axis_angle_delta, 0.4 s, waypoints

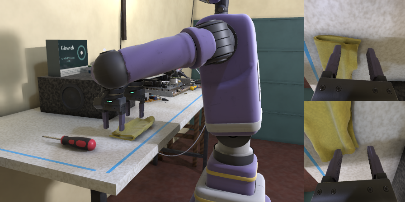R 361 -31 37, 0 0 -100, 100 0 0, 45. L 355 126 38, 0 0 -100, 100 0 0, 45. Camera -62 814 298, 38 -90 -22, -92 -39 0

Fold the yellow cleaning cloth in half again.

right position: 0.1 0.0 1.3; rotation: 0.35 0.26 -0.90 0.7
left position: 0.0 0.0 1.3; rotation: -0.89 -0.13 0.44 0.2
